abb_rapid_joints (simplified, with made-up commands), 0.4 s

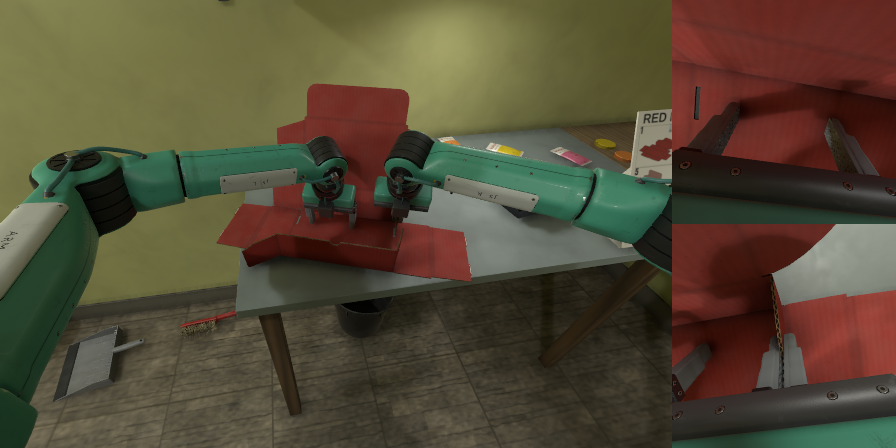R joints 87 26 -91 92 -112 82 -106, 676 -92 58, 34 -5 -94, -11 -99 1, 2. L joints 87 22 -96 82 -104 74 -123, 696 64 17, 25 -3 -97, -11 -99 0, 90. Torso joints 529. Base. Head 5 43. Camera 130 6 527, 73 6 -68, 8 -100 0
T_ROB_R: MoveAbsJ [86.9,26.3,-91.2,92.0,-112.3,82.4,-106.1], v10, fine, tool0;
T_ROB_R: g_MoveTo 2.3;
T_ROB_L: MoveAbsJ [87.1,21.8,-96.4,82.2,-103.9,73.9,-123.1], v10, fine, tool0;
T_ROB_L: g_MoveTo 89.8;
Set_torso [529.3];
Set_base [0.0,0.0,0.0];
Set_head [4.8,42.7];

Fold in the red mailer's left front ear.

T_ROB_R: MoveAbsJ [85.9,27.1,-92.5,95.4,-115.8,81.6,-102.5], v50, fine, tool0;
T_ROB_R: g_MoveTo 3.1;
T_ROB_L: MoveAbsJ [85.9,21.2,-97.2,81.1,-104.3,73.4,-122.2], v30, fine, tool0;
T_ROB_L: g_MoveTo 90.0;
Set_torso [527.2];
Set_base [0.2,0.1,0.0];
